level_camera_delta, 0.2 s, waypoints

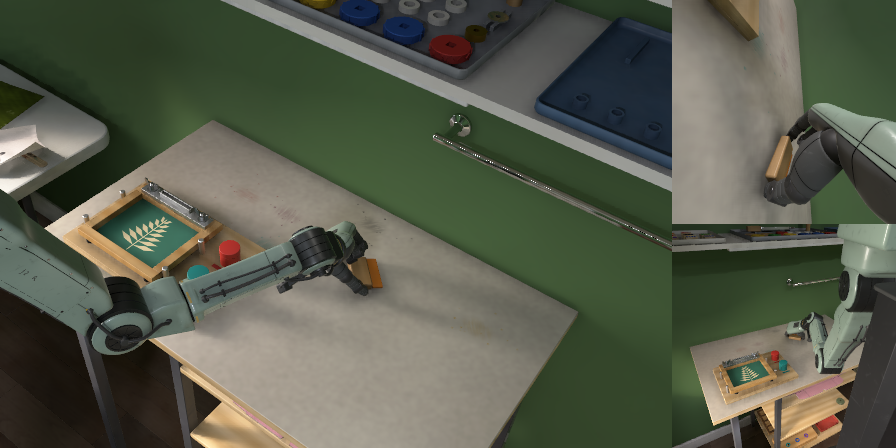R 103 1131 1044, 57 82 8, -14 0 99, 50, tips 19 10 149, 19 105 150, 8 54 76, -14 51 67. Base. Camera 1148, 4 69 72, 100 -5 0

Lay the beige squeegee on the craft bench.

R501500500500500500501t501500500i500501500m500500500r500500500 B500500500
